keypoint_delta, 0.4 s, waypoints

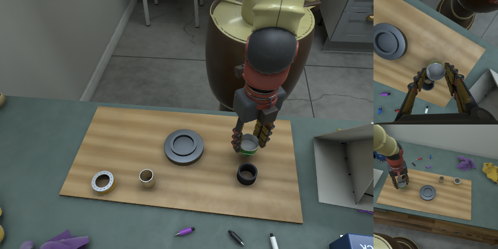R 129 556 362, 1 100 0, 93 -1 37, 51. Camera 633, -4 80 60, 100 5 0

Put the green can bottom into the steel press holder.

R397490515508500505490501498
